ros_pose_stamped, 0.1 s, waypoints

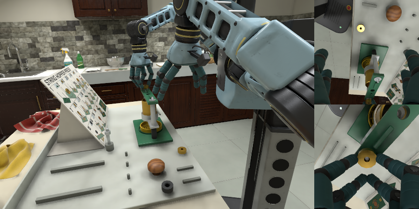R 441 8 196, -1 0 -100, 48 88 -1, 24, tips 18 -20 131, 19 21 131, -19 7 131, -19 -6 131. L 262 259 242, 14 -21 -97, 85 53 1, 112, tips 18 66 131, 19 -66 131, -19 -67 131, -19 66 131. Base. Camera 229 754 377, 19 -92 -34, -98 -18 -4
right_pose: {position: {x: 0.4413, y: 0.0077, z: 0.1963}, orientation: {x: -0.249, y: -0.968, z: 0.003, w: 0.006}}
right_gripper: {position: 0.0245}
right_thumb: {thumb_x: 0.0181, thumb_y: -0.0198, thumb_z: 0.1307}
right_index: {index_x: 0.0186, index_y: 0.0209, index_z: 0.1314}
right_middle: {middle_x: -0.0186, middle_y: 0.0070, middle_z: 0.1306}
right_ring: {ring_x: -0.0186, ring_y: -0.0059, ring_z: 0.1308}
left_pose: {position: {x: 0.2616, y: 0.2587, z: 0.2421}, orientation: {x: 0.484, y: 0.866, z: -0.057, w: 0.111}}
left_gripper: {position: 0.1117}
left_thumb: {thumb_x: 0.0182, thumb_y: 0.0661, thumb_z: 0.1315}
left_index: {index_x: 0.0186, index_y: -0.0659, index_z: 0.1311}
left_middle: {middle_x: -0.0186, middle_y: -0.0665, middle_z: 0.1311}
left_ring: {ring_x: -0.0186, ring_y: 0.0663, ring_z: 0.1311}
base: {forward: 0.0000, left: 0.0000, turn_left: 0.000}

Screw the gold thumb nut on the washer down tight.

right_pose: {position: {x: 0.4417, y: 0.0084, z: 0.1956}, orientation: {x: -0.249, y: -0.968, z: 0.003, w: 0.006}}
right_gripper: {position: 0.0305}
right_thumb: {thumb_x: 0.0181, thumb_y: -0.0238, thumb_z: 0.1308}
right_index: {index_x: 0.0186, index_y: 0.0249, index_z: 0.1314}
right_middle: {middle_x: -0.0186, middle_y: 0.0110, middle_z: 0.1306}
right_ring: {ring_x: -0.0186, ring_y: -0.0099, ring_z: 0.1308}
left_pose: {position: {x: 0.2616, y: 0.2587, z: 0.2420}, orientation: {x: 0.483, y: 0.866, z: -0.059, w: 0.112}}
left_index: {index_x: 0.0186, index_y: -0.0649, index_z: 0.1312}
left_middle: {middle_x: -0.0186, middle_y: -0.0664, middle_z: 0.1312}
left_ring: {ring_x: -0.0186, ring_y: 0.0662, ring_z: 0.1312}
